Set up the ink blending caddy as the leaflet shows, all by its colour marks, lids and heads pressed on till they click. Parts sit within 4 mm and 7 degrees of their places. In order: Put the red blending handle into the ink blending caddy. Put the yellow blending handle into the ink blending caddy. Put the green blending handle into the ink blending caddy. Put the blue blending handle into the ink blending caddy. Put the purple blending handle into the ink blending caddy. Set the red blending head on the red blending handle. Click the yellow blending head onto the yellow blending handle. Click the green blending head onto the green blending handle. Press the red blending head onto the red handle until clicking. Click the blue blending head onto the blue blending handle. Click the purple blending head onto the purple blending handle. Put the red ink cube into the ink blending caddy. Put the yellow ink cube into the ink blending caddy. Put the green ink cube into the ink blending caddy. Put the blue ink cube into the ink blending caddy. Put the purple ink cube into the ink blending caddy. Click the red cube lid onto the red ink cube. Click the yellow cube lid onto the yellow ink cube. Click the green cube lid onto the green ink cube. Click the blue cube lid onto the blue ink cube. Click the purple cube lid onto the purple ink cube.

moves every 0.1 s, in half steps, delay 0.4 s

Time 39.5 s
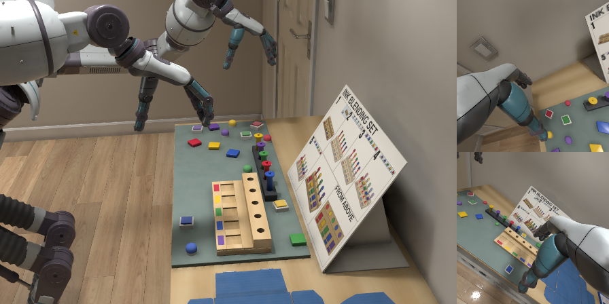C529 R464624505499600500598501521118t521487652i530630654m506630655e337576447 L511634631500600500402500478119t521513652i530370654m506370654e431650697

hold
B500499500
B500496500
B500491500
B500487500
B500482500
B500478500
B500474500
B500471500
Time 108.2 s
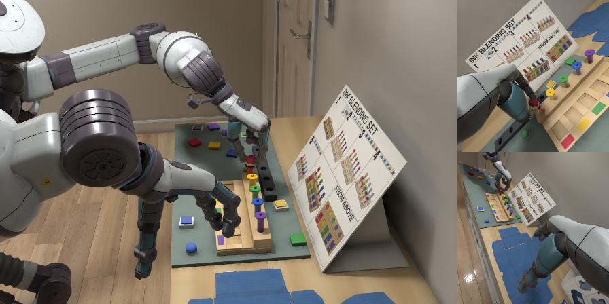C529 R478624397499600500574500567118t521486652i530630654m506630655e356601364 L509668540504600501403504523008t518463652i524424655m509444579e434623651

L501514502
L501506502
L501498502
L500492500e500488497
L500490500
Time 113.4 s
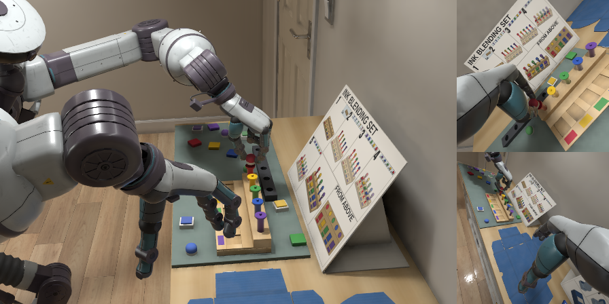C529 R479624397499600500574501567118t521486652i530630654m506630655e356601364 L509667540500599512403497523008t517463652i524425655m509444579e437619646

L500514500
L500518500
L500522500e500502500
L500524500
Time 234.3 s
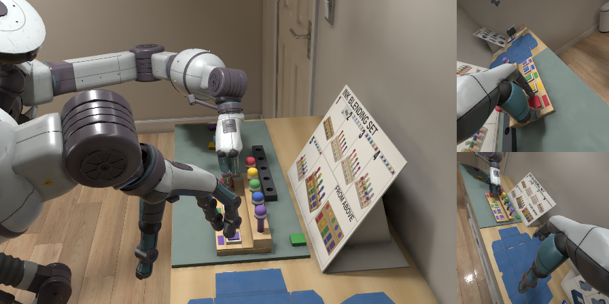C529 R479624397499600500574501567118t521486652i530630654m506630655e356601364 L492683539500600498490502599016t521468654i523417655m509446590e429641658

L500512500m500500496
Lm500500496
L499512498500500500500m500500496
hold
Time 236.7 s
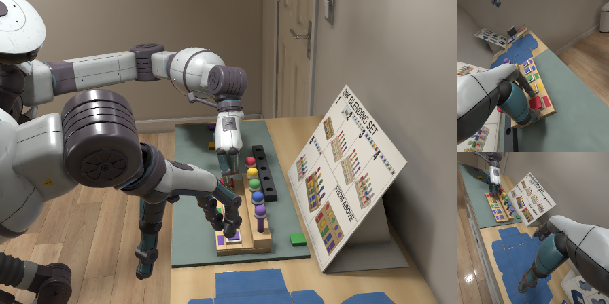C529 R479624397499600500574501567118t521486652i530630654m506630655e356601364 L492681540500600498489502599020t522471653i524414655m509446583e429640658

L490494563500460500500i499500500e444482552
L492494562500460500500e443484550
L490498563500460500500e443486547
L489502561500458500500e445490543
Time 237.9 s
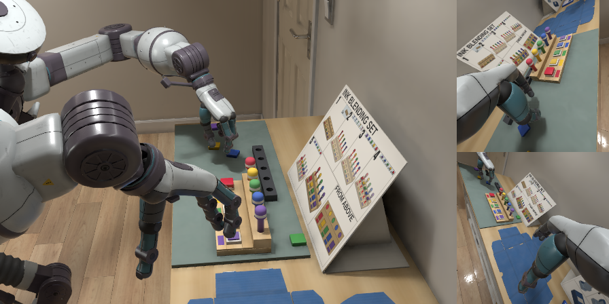C529 R479624397499600500574500567118t521486652i530630654m506630655e356601364 L487675575502600498424502565020t522471653i522413655m508446592e399631685

L489514561502460499500
L490516560501460502500
L492520556501464502500
L493524548503472500500
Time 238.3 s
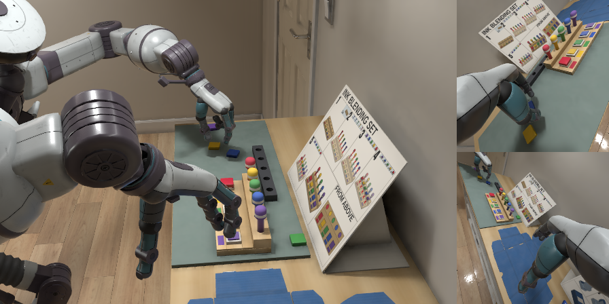C529 R479624397499600500574500567118t521486652i530630654m506630655e356601364 L485676587502600499409502541020t522471653i522413655m508446592e390630690

L494526536502484499500
L496526524e481504508
L497524513500498500500
L499518506
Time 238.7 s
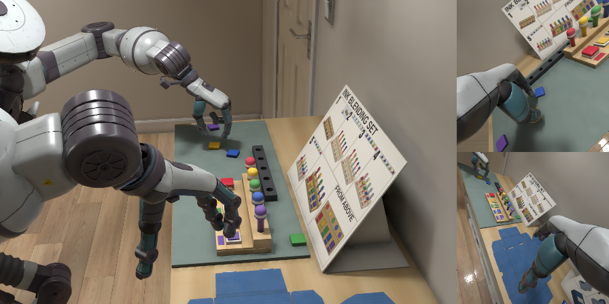C529 R479624397499600500574500567118t521486652i530630654m506630655e356601364 L483679599502600499401502515020t522471653i522413655m508446592e383631694

L501510502
hold
hold
hold
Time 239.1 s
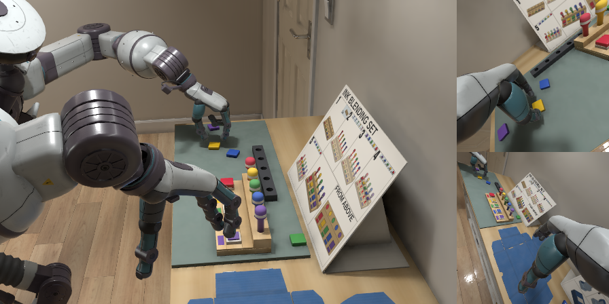C529 R479624397499600500574501567118t521486652i530630654m506630655e356601364 L482684605503600500400503508020t522471653i522413655m508446592e379633695

L499510498
L500518497501500502500
L499522498
L500518500
L500514500
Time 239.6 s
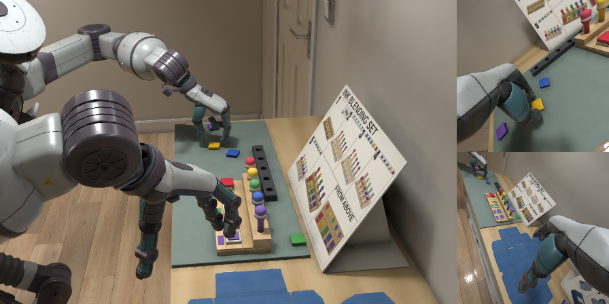C529 R479624397499600500574501567118t521486652i530630654m506630655e356601364 L482685605503600500400503508020t522471653i522413655m508446592e379633695

L500510500
hold
Lt500499500i500502500
Lt500496500i501505500
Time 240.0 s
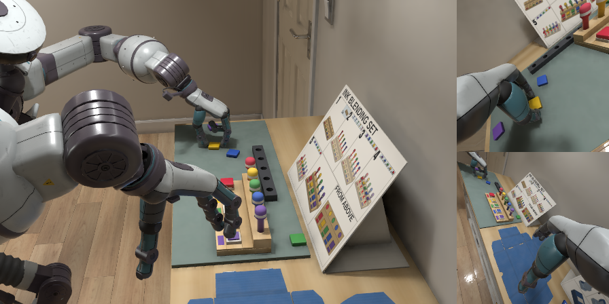C529 R479624397499600500574501567118t521486652i530630654m506630655e356601364 L482689605502600501400502508020t522471653i522413655m508446592e379635695

Li501505500
L501506502i500505500
Lt500496500i500502500
L503502500t500499500m500500499
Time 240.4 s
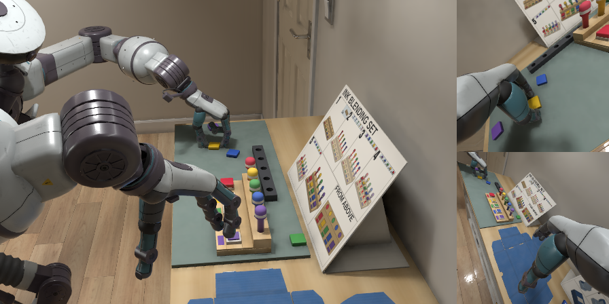C529 R479624397499600500574501567118t521486652i530630654m506630655e356601364 L482689605502600501400502508020t521471653i522414655m508446592e379635695

L501496502m500500498
L503488500t500497499i500503499
L502476496m500500498
L502462480500504500500t500497500
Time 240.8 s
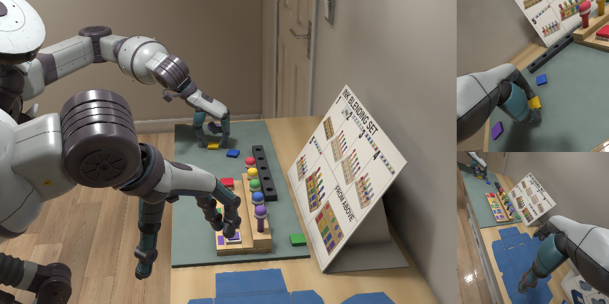C529 R478624397499600500574501567118t521486652i530630654m506630655e356601364 L482689605501600500400501508017t521470653i523418655m508446592e380635695

L503454463500510500500e527476488
L508456444500522500500e537476485
L509462430500534500500e543478480
L510472424500540500500
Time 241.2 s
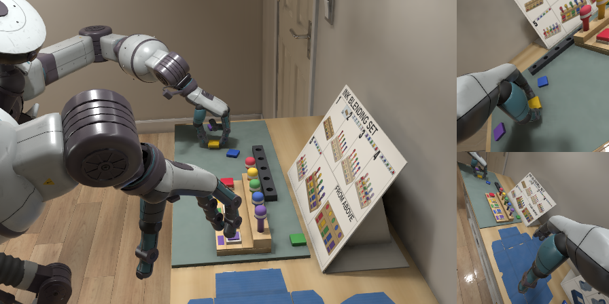C529 R479624397499600500574501567118t521486652i530630654m506630655e356601364 L483686604502600500400502508017t521470653i523419655m508446590e380635695

L511474423498542501500
L510484424498542501500
L512486424497542500500
L512490424497542500500e549498472
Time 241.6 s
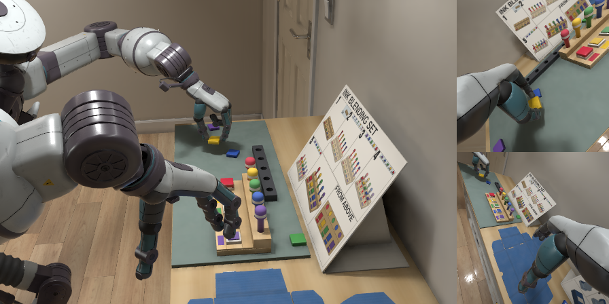C529 R479624397499600500574501567118t521486652i530630654m506630655e356601364 L484678593502600501403502525017t521470654i523419655m508446590e386631692

L512492424498540501500e552494469
L510494424500540500500e554500465
L510498424500542500500e554504462
L510500424497542500500e556508455
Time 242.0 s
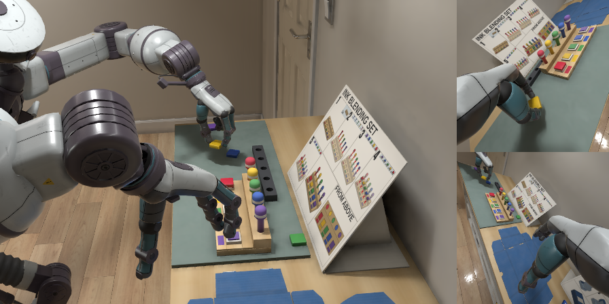C529 R479624397499600500574501567118t521486652i530630654m506630655e356601364 L486675577502600500414502552017t521470654i523419655m508446590e396630687

L511500423497542500500e556512455
L512500424498540501500e558512451
L511502426500540500500e560512444
L510500424500540500500e557514444
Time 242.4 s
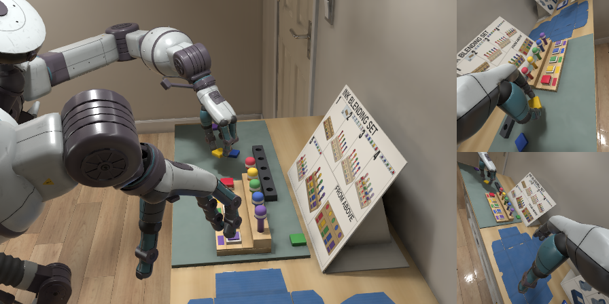C529 R479624397499600500574501567118t521486652i530630654m506630655e356601364 L488674562501600500433501574017t521470654i523419655m508446590e408629679

L510504424498542501500e558518438
L511508423498542501500e559520433
L511510426497540500500e556520430
L509516435499532498500
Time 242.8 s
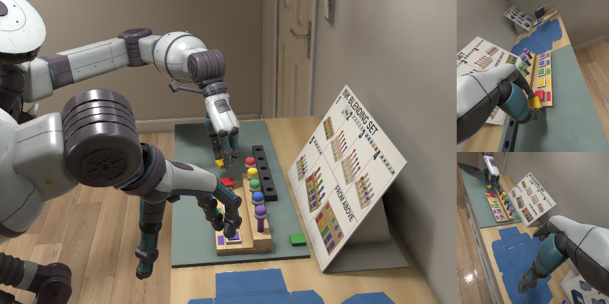C529 R479624397499600500574501567118t521486652i530630654m506630655e356601364 L490674547501600499456501590017t521470654i523419655m508446590e420631669

L508516447500522500500
L506518464500512500500
L504520476
L501518489
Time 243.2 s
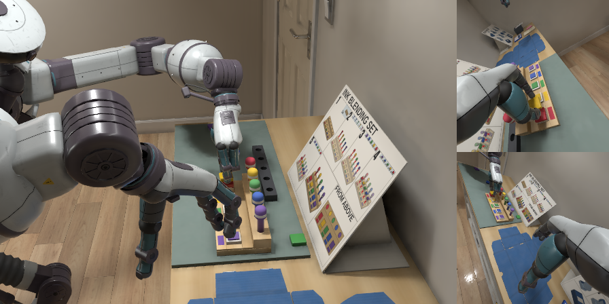C529 R479624397499600500574501567118t521486652i530630654m506630655e356601364 L492675532500600498483502599017t521470654i523419655m508446590e431635656

L500514497
hold
hold
hold
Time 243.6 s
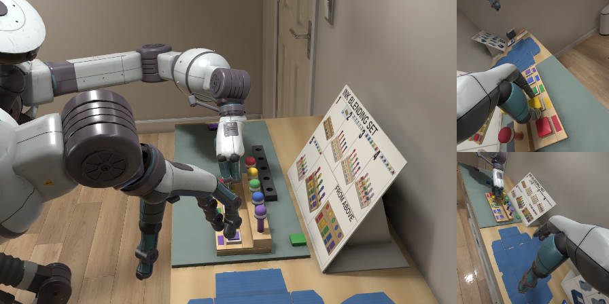C529 R479624397499600500574501567118t521486652i530630654m506630655e356601364 L493679525499600498491502600017t521470654i523419655m508446590e437639648

L499504498
L499510498
L499514498
L500512500
L500510500
